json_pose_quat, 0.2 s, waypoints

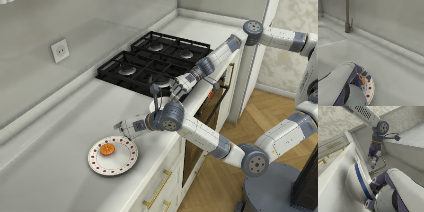R 635 274 51, 51 48 -71, -3 84 55, 3, tips 15 38 124, 24 54 124, 6 57 125, -10 43 56, -22 42 51. L 715 528 97, 56 -47 -68, -64 -77 -1, 49, tips 15 -3 125, 15 -90 125, 7 -43 74, -10 -40 66, -22 -39 59. Base. Camera 317 1096 758, 33 -69 -64, -91 -42 -1
{"right": {"position": [0.635, 0.274, 0.051], "rotation": [0.256, 0.062, 0.924, 0.279], "gripper": 0.003, "thumb": [0.015, 0.038, 0.124], "index": [0.024, 0.054, 0.124], "middle": [0.006, 0.057, 0.125], "ring": [-0.010, 0.043, 0.056], "little": [-0.022, 0.042, 0.051]}, "left": {"position": [0.715, 0.528, 0.097], "rotation": [0.134, 0.862, -0.314, 0.376], "gripper": 0.049, "thumb": [0.015, -0.003, 0.125], "index": [0.015, -0.090, 0.125], "middle": [0.007, -0.043, 0.074], "ring": [-0.010, -0.040, 0.066], "little": [-0.022, -0.039, 0.059]}, "base": [0.000, 0.000, 0.000]}

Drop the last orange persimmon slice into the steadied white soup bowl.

{"right": {"position": [0.635, 0.275, 0.051], "rotation": [0.255, 0.062, 0.924, 0.279], "gripper": 0.000, "thumb": [0.018, 0.044, 0.122], "index": [0.023, 0.051, 0.123], "middle": [0.006, 0.054, 0.123], "little": [-0.021, 0.042, 0.051]}, "left": {"position": [0.735, 0.576, 0.086], "rotation": [0.102, 0.893, -0.245, 0.364], "middle": [0.007, -0.044, 0.073], "little": [-0.021, -0.040, 0.059]}}
